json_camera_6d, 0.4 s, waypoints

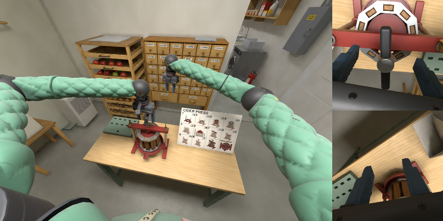R 31 -154 839, 0 74 67, 85 36 -39, 45. L -121 50 668, 0 74 68, -95 -22 24, 84. Camera 804, 0 -74 -67
{"right": {"position": [0.031, -0.154, 0.839], "rotation": [0.528, -0.571, 0.629, 0.849, 0.357, -0.388], "gripper": 0.045}, "left": {"position": [-0.121, 0.050, 0.668], "rotation": [-0.324, 0.640, -0.696, -0.946, -0.217, 0.241], "gripper": 0.084}}

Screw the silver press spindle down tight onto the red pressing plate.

{"right": {"position": [0.035, -0.154, 0.843], "rotation": [0.528, -0.568, 0.632, 0.849, 0.358, -0.388], "gripper": 0.045}, "left": {"position": [-0.118, 0.049, 0.671], "rotation": [-0.325, 0.637, -0.699, -0.946, -0.220, 0.239], "gripper": 0.084}}
